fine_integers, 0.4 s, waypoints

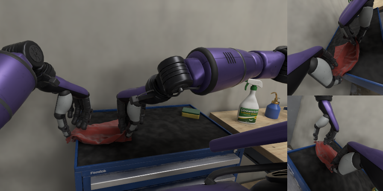R 669 392 51, 16 6 -99, 93 34 17, 0, tips 26 73 218, 37 94 221, 7 89 220, -22 88 213, -48 91 191. L 749 593 44, 0 0 -100, -71 70 0, 51, tips 26 -43 218, 37 -120 219, 7 -120 219, -22 -121 213, -48 -124 191. Camera 12 541 431, 90 -29 -32, -29 -96 5
66921,39203,5072,17389,24881,2153,0,2607,7310,21788,3665,9359,22101,721,8903,22047,-2185,8806,21258,-4771,9134,19120,74924,59301,4350,12066,-28977,6,5095,2640,-4290,21757,3676,-12035,21945,676,-11975,21895,-2158,-12120,21290,-4820,-12391,19088

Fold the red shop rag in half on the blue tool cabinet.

66886,39242,4890,17384,24891,2188,0,2861,9932,20860,3528,7560,21464,787,8085,21631,-2186,8804,21261,-4816,9209,19119,74671,59650,5757,11846,-29212,419,5031,2640,-4402,21752,3608,-12097,21889,674,-11991,21891,-2154,-12135,21285,-4819,-12430,19089
